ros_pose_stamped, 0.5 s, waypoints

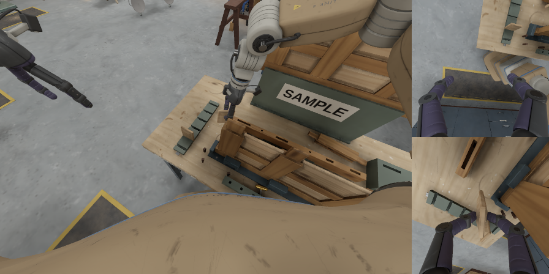R 433 -136 167, 2 13 -99, -99 13 0, 13, tips 0 -13 145, 0 17 145. L 379 300 359, 2 -11 -99, -43 -90 9, 103, tips 0 60 146, 0 -60 147. Base. Camera 88 -5 607, 49 -7 -87, -13 -99 0
right_pose: {position: {x: 0.4333, y: -0.1358, z: 0.1669}, orientation: {x: -0.659, y: 0.749, z: 0.045, w: 0.052}}
right_gripper: {position: 0.0132}
right_thumb: {thumb_x: 0.0000, thumb_y: -0.0130, thumb_z: 0.1448}
right_index: {index_x: 0.0000, index_y: 0.0168, index_z: 0.1454}
left_pose: {position: {x: 0.3790, y: 0.2996, z: 0.3593}, orientation: {x: 0.974, y: -0.221, z: 0.021, w: 0.050}}
left_gripper: {position: 0.1033}
left_thumb: {thumb_x: 0.0000, thumb_y: 0.0602, thumb_z: 0.1459}
left_index: {index_x: 0.0000, index_y: -0.0598, index_z: 0.1470}
base: {forward: 0.0000, left: 0.0000, turn_left: 0.000}

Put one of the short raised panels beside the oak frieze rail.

right_pose: {position: {x: 0.4328, y: -0.1346, z: 0.1673}, orientation: {x: -0.659, y: 0.749, z: 0.045, w: 0.052}}
right_gripper: {position: 0.0003}
right_thumb: {thumb_x: 0.0000, thumb_y: 0.0108, thumb_z: 0.1316}
right_index: {index_x: 0.0000, index_y: -0.0193, index_z: 0.1240}
left_pose: {position: {x: 0.3779, y: 0.3007, z: 0.3593}, orientation: {x: 0.974, y: -0.221, z: 0.023, w: 0.052}}
left_gripper: {position: 0.1035}
left_index: {index_x: 0.0000, index_y: -0.0600, index_z: 0.1470}
base: {forward: -0.0535, left: -0.0931, turn_left: -0.274}
